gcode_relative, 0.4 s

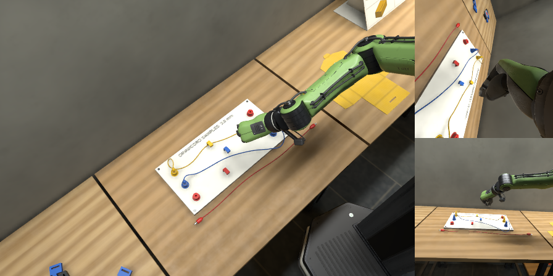R 393 -473 164, -3 -58 -82, 100 -2 -2, 0, tips 15 41 124, 17 51 125, 6 45 63, -10 43 56. Base. Camera 684 17 1104, -16 -48 -86, -91 41 -6

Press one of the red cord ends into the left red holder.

G91 G1 X6.1 Y10.2 Z-3.7 A1.8 B-0.8 C-0.7 S0.0
